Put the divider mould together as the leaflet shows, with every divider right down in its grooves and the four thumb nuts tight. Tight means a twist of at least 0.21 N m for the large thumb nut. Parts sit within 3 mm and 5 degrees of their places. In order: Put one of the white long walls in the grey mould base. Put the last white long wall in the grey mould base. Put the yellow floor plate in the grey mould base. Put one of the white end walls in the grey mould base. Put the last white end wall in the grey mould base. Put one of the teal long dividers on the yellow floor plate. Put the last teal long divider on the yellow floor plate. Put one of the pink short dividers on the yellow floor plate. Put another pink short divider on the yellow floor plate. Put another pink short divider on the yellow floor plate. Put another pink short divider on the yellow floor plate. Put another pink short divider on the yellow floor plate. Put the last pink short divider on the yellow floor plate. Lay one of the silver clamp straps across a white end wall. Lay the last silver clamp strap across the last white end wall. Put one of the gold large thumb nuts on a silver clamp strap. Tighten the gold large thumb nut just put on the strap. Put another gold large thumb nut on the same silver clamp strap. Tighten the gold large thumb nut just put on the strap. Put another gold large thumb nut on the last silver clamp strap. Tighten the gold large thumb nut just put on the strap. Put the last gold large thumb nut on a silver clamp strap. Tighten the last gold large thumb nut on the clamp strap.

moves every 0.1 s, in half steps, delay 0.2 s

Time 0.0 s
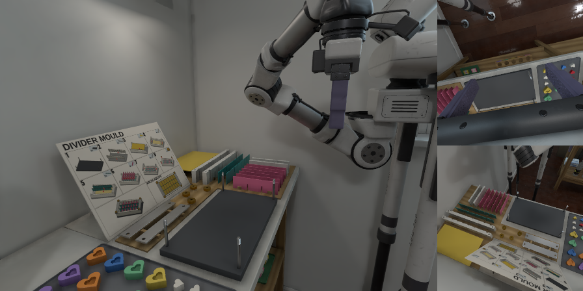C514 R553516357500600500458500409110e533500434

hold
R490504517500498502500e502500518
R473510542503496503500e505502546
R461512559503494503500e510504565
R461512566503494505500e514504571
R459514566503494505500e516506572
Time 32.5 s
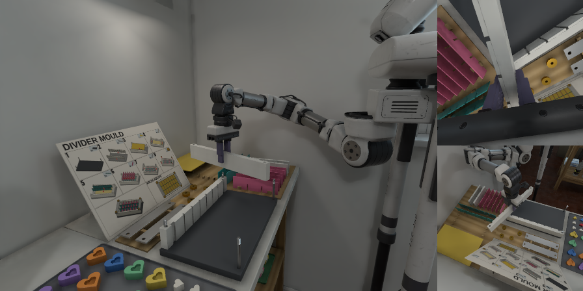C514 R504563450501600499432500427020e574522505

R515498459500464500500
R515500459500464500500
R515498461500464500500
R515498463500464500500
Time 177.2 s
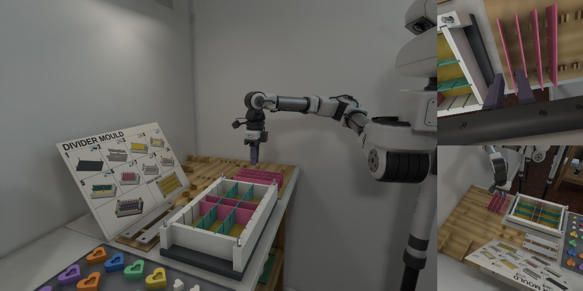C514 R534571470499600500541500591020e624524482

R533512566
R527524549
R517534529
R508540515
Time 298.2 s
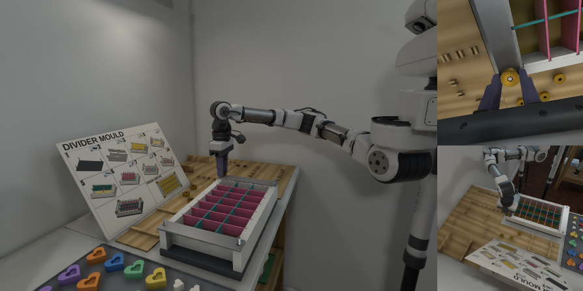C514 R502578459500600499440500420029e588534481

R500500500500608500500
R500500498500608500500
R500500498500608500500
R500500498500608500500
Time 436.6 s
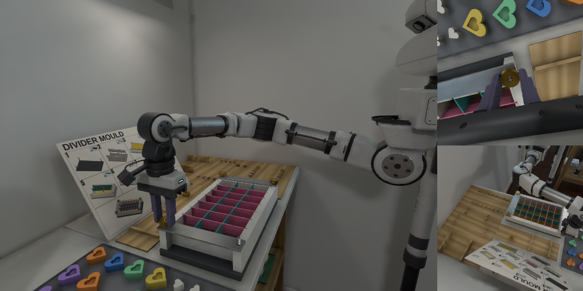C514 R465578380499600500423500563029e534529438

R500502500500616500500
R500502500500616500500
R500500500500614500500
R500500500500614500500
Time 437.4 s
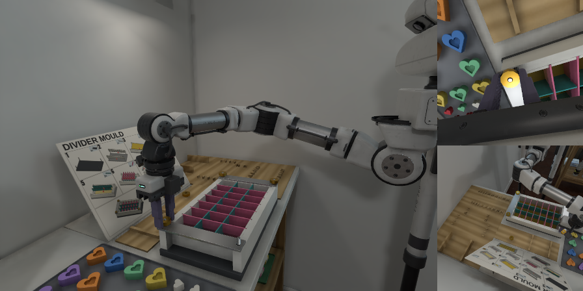C514 R466579380500600500567500574030e535523437

R501498498500616500500e503488497
R500498500500610500500
R500498500500592500500
R500500500500568500500
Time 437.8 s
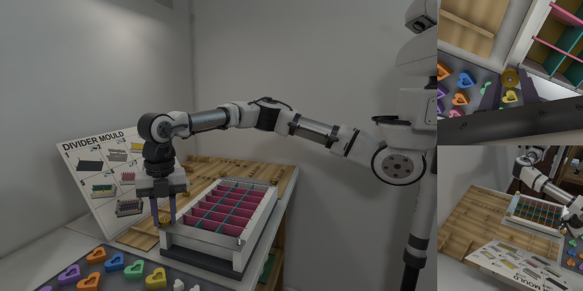C514 R466579380500600501600500503030e536520437

R500500500500538500500
hold
R500500500500502500492
hold
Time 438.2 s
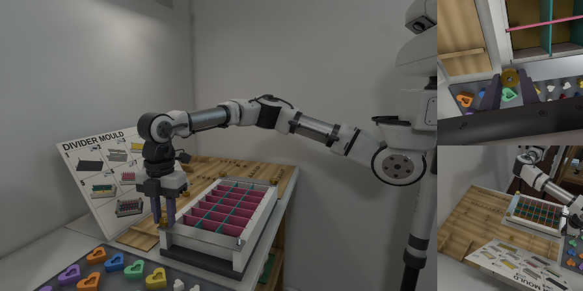C514 R466579380500600500593500463027e536519436

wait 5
R500500500500506500500
R500500500500514500500
R500502500500518500500
R500502500498520500500
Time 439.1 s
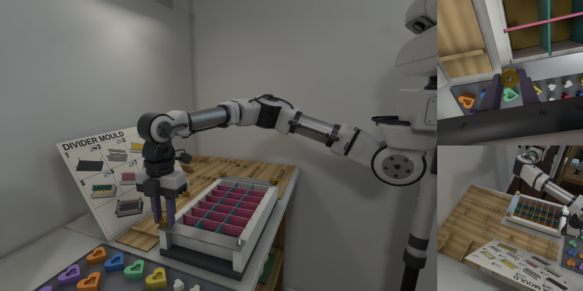C514 R466579380500600501591500459027e536518436

R500502502500522500500
R502500501500520500500
R502500500500514500500
hold
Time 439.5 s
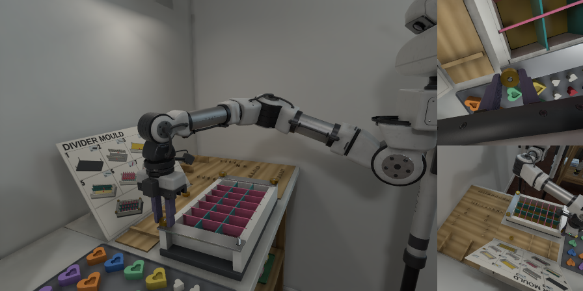C514 R466579380500600500586500448028e537518436

hold
R502500500500502500515
R502500500500502500510
hold
hold
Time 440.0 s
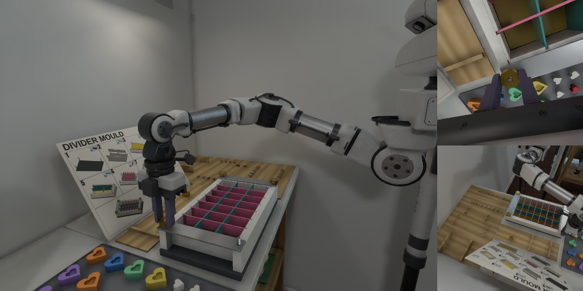C514 R466579380500600500584500447028e537517436

hold
hold
hold
hold
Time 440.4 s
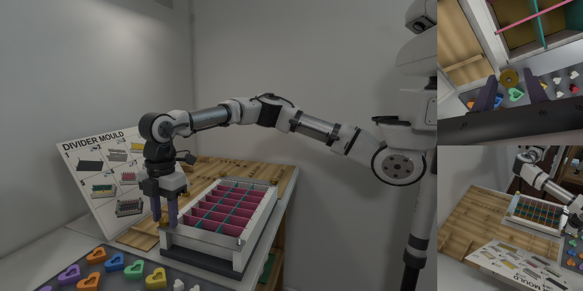C514 R466579380500600500584500446043e537517436

hold
hold
R498492500
R499480502500498500500
R500472502500494500504
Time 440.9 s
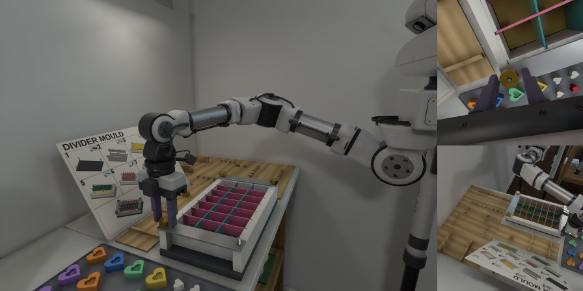C514 R466578380500600500584500446038e537517436

R500472502500490500500
R501474504500486500500
R500478508500484500500
R500484516500480500505
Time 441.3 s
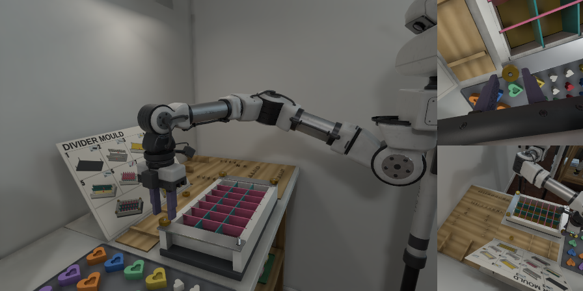C514 R466573381500600500587500451038e538515436

R500490525500478500500
R502496534500474500497
R504500540500470500500
R502502543502466500500
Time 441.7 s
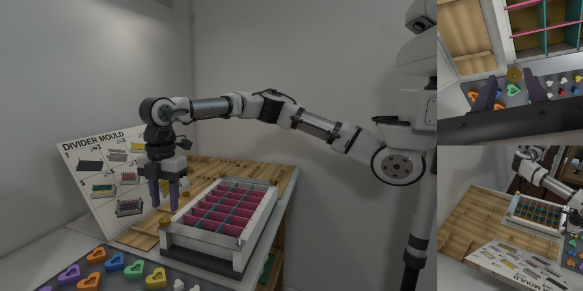C514 R466570385500600500594500466043e539515439

R501502543502464500500
R499502544500462500500
R499500544500462500500
R499500544500462500500
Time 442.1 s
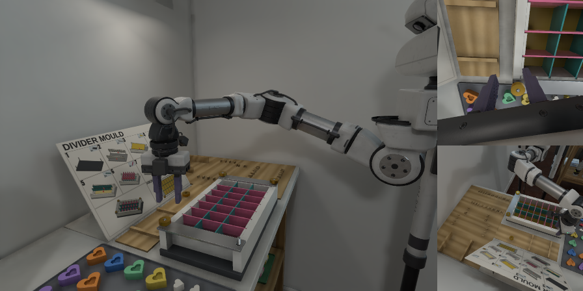C514 R466570395500600500600500491040e542516444

R500500541500460500500
R501502543500460500500
R501502543500462500500
R501502543500462500500
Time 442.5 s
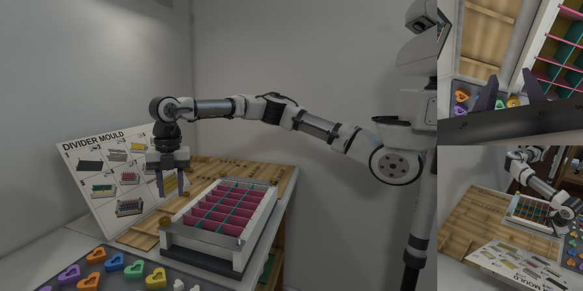C514 R466570403500600500598500519040e545518448

R502502543500460500500
R502500543502460500500
R502500541502462500500
R500502541500462500500
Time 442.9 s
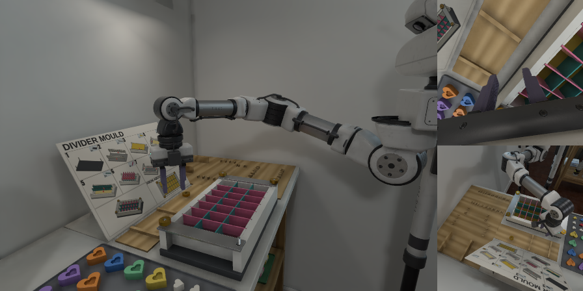C514 R466571412500600500589500546040e547520452

R500502541500460500500
R501502543500460500500
R502502543500462500500
R503502545500462500500
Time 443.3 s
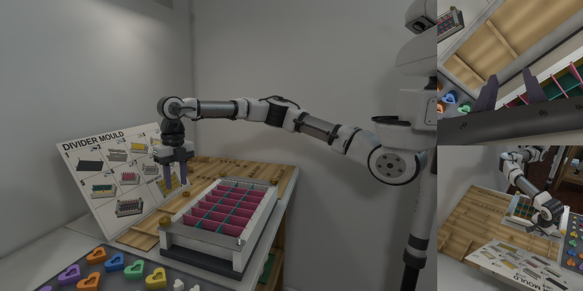C514 R466571421500600500573500569040e549522456

R503500545500460500500
R501498545500460500500
R501498545500460500500
R501500545500462500500
